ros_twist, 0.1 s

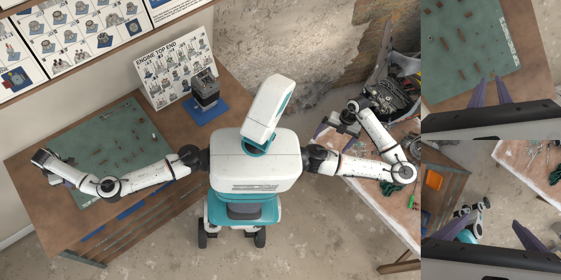R 196 -388 179, -18 10 -98, -50 -87 0, 128. L 53 800 93, 0 -1 -100, -94 -33 0, 28. Base. Camera -430 190 1465, 45 -2 -89, -1 -100 2

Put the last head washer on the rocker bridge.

right_twist: {linear: {x: 0.000, y: 0.000, z: 0.000}, angular: {x: 0.00, y: 0.00, z: 0.00}}
right_gripper: {position: 0.128}
left_twist: {linear: {x: -0.018, y: 0.024, z: -0.080}, angular: {x: 0.00, y: 0.00, z: 0.00}}
left_gripper: {position: 0.028}
cmd_vel: {linear: {x: 0.000, y: 0.000}, angular: {z: 0.00}}
